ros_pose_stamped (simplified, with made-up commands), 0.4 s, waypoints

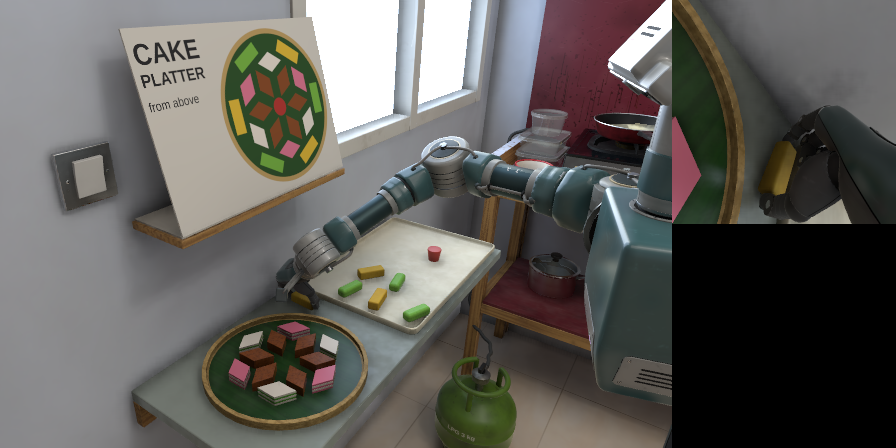R 645 -234 20, -14 -40 -91, 94 -33 0, 40, tips 15 9 124, 16 86 126, 6 44 69, -10 40 61, -21 39 55. Base. Camera 238 673 666, 31 -85 -42, -94 -34 1
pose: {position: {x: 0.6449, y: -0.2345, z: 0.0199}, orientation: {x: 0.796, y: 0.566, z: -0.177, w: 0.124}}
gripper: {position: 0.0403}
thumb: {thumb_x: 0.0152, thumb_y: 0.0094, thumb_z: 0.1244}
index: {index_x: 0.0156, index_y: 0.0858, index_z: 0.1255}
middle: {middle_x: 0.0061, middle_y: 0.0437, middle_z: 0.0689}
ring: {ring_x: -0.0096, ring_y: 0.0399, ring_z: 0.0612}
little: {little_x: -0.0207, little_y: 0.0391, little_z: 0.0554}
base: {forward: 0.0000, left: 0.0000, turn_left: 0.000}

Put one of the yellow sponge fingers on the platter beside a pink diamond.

pose: {position: {x: 0.6450, y: -0.2333, z: 0.0412}, orientation: {x: 0.793, y: 0.570, z: -0.176, w: 0.125}}
gripper: {position: 0.0252}
thumb: {thumb_x: 0.0157, thumb_y: 0.0163, thumb_z: 0.1243}
index: {index_x: 0.0160, index_y: 0.0788, index_z: 0.1255}
middle: {middle_x: 0.0061, middle_y: 0.0437, middle_z: 0.0650}
ring: {ring_x: -0.0096, ring_y: 0.0409, ring_z: 0.0583}
little: {little_x: -0.0210, little_y: 0.0401, little_z: 0.0527}
base: {forward: -0.0001, left: 0.0002, turn_left: 0.000}
